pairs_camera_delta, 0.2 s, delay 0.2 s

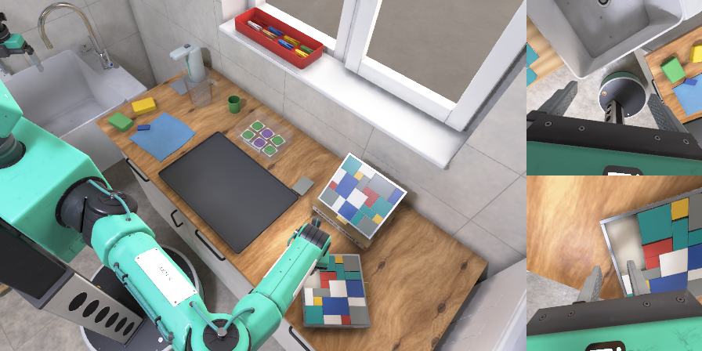R 124 282 1004, 0 56 83, 99 10 -7, 39. L -853 -379 1179, 0 56 83, 100 -7 5, 110. Base. Camera 1065, 0 -56 -83

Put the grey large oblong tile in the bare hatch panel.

R: position x=-3 y=-83 z=+52 rotation rx=+0.1 ry=+5.6 rz=+8.4 grip=+10 | L: position x=+0 y=+0 z=+0 rotation rx=+0.0 ry=+0.0 rz=+0.0 | base forward=+0 left=+0 turn_left=+0.0
